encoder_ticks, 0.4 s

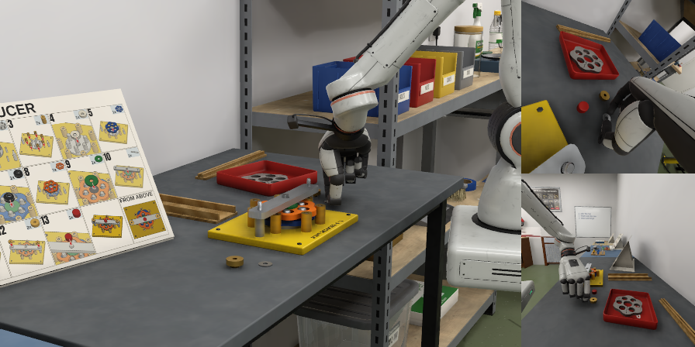R joints -9 -1 141 -69 59 108, 436 -79 -2, 0 -3 -100, 24 -97 3, 5, tips 25 48 154, 25 85 156, 9 63 89, -15 60 80, -31 59 73. Torso joints 450. Base. Camera 159 1693 501, 23 -94 -24, -97 -24 0
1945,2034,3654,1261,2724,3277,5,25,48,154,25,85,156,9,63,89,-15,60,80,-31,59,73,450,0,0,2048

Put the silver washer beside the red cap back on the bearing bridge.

1922,1973,3636,1293,2772,3177,2,25,50,153,25,83,155,9,63,94,-14,60,82,-30,58,76,450,0,0,2048
